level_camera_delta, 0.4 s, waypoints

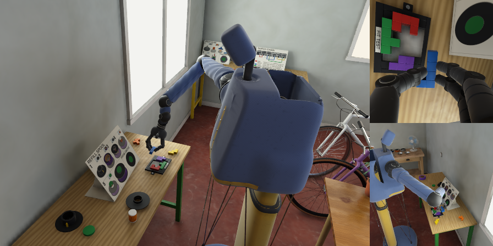R -167 1133 1583, -29 95 -5, -94 -28 21, 15, tips 0 -19 176, 15 18 178, -15 18 178. Base. Camera 1230, 2 50 86, 100 -5 0

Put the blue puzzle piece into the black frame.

R498520444503511470485t500513495i500490496m500489496 B500500499
